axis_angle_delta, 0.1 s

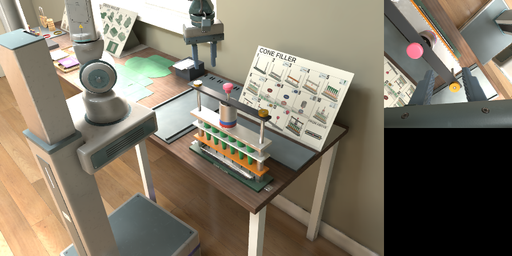R 246 -299 399, 0 0 -100, -78 62 0, 41. Base. Camera -470 -913 832, 59 57 -58, 66 -75 -7

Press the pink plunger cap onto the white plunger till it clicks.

done
